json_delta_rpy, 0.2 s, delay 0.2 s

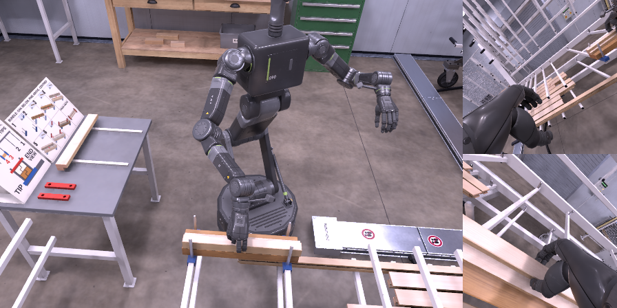R 597 -453 163, -1 1 -100, 85 -53 -2, 28, tips 14 22 125, 24 65 125, 6 66 125, -10 43 56, -22 42 51. L 432 313 350, 31 -14 -94, -84 41 -34, 60, tips 15 -9 124, 21 -84 125, 4 -84 125, -12 -85 122, -27 -87 109. Base. Camera 1237 -839 1261, -67 34 -66, 44 90 2

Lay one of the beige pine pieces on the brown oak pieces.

{"right": {"position": {"x": 1.1, "y": -0.7, "z": -0.3}, "grip": 0.35, "thumb": {"thumb_x": -0.3, "thumb_y": -2.1, "thumb_z": -0.7}, "index": {"index_x": 0.5, "index_y": 2.3, "index_z": 0.0}, "middle": {"middle_x": 0.5, "middle_y": 2.3, "middle_z": 0.0}}, "left": {"position": {"x": 0.8, "y": -0.3, "z": -0.2}}}
